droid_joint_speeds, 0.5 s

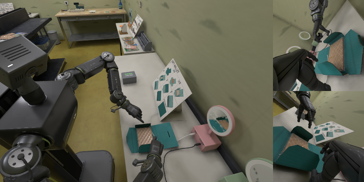R joints 65 47 -78 96 108 -33 -43, 542 -73 58, 14 35 -93, 33 87 37, 31, tips 13 9 91, 13 70 91, 5 36 63, -8 34 55, -18 33 50. L joints 95 55 -119 134 11 -46 65, 470 103 79, 44 0 -90, -62 73 -30, 48, tips 12 2 104, 12 -81 105, 5 -36 62, -8 -33 56, -18 -33 50. Torso joints 695. Base. Camera 429 -382 759, 5 74 -67, 100 -6 0

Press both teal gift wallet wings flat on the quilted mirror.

[0.00, 0.00, 0.00, 0.00, 0.00, 0.00, 0.00, 0.61, 0.000, 0.000, 0.000, 0.000, 0.000, 0.000, 0.000, 0.000, 0.000, 0.000, 0.000, 0.000, 0.000, 0.000, 0.000, 0.04, -0.02, -0.13, -0.01, -0.36, 0.32, -0.32, 0.41, 0.000, 0.000, 0.000, 0.000, 0.000, 0.000, 0.000, 0.000, 0.000, 0.000, 0.000, 0.000, 0.000, 0.000, 0.000, 0.001, 0.000, 0.000, 0.000]
